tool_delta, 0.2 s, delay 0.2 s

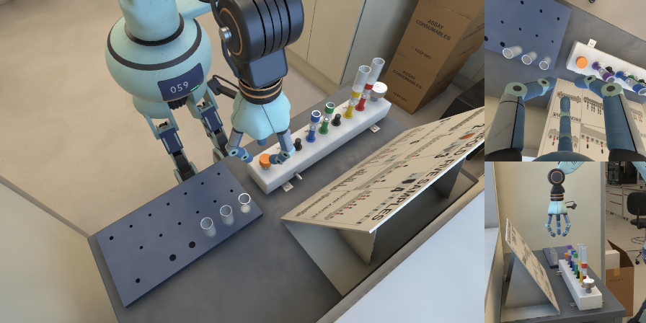R 12 429 306, 1 100 1, 91 -1 41, 35, tips 0 -26 146, 22 13 146, -22 13 146. Base. Camera 592, -5 83 55, 100 5 0

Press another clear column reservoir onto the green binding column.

R474411540501500500501t500500500i500501500m500500500 B500500500
